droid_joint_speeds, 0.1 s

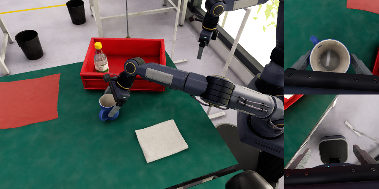R joints -42 32 -10 79 -12 80 36, 445 -3 152, 0 0 -100, 0 -100 0, 110. L joints 21 55 30 44 107 -64 56, 717 451 62, 39 42 -82, 73 -68 0, 97. Torso joints 398. Camera 323 910 791, 30 -60 -75, -89 -46 1

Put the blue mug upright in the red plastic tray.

[0.00, 0.00, 0.00, 0.00, 0.00, 0.00, 0.00, 0.00, 0.00, 0.07, 0.00, -0.10, 0.00, 0.01, -0.05, 0.14, 0.000]
